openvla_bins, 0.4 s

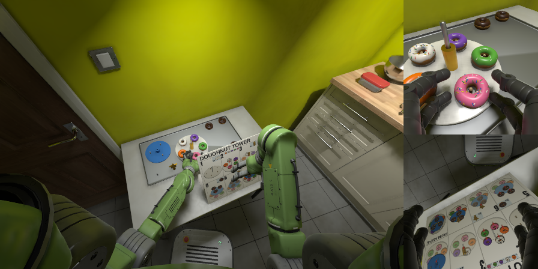R 199 165 624, 0 58 81, -100 -7 5, 126, tips 18 -74 147, 18 74 147, -18 74 147, -18 -74 147. L -38 126 939, 17 -37 91, 98 16 -12, 56, tips 19 36 147, 18 -36 146, -18 -36 146, -18 36 147. Base. Camera 884, 0 -58 -81

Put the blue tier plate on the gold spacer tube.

128 128 128 128 128 128 255 128 128 128 128 128 128 128 128 128 128 128 128 131 120 132 128 128 128 115 128 128 128 128 128 128 128 128 128 128 128 128 128 128 128
